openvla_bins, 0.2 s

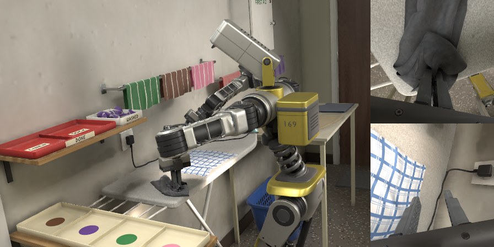R -12 61 1894, -66 74 8, -74 -63 -24, 40. L -31 238 1605, 10 97 24, 92 -18 35, 5. Base. Camera 1513, -10 -97 -24

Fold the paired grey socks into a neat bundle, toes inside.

128 128 128 128 128 128 94 131 128 125 128 128 128 0 128 128 128
